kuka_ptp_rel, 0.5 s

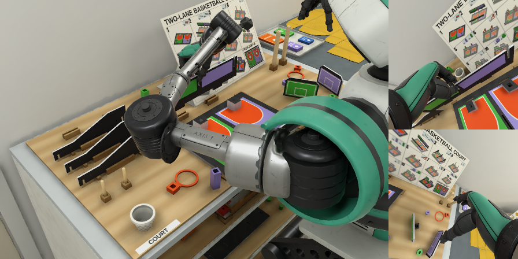R joints 115 99 -85 116 -99 79 -153, 428 -446 253, 0 0 -100, 99 -17 0, 96, tips 15 -12 123, 21 106 124, 4 106 125, -13 107 122, -28 104 102. L joints 87 21 -74 100 45 -91 70, 539 -28 174, 6 -2 -100, -100 3 -6, 0, tips 15 -41 124, 21 -54 125, 4 -54 125, -10 -40 66, -22 -40 59. Torso joints 255. Base. Camera -119 619 707, 57 -54 -62, -69 -72 0

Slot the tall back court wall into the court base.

L: PTP_REL {A1 -1.96, A2 -6.56, A3 -2.75, A4 -4.37, A5 -3.86, A6 0.81, A7 3.10}
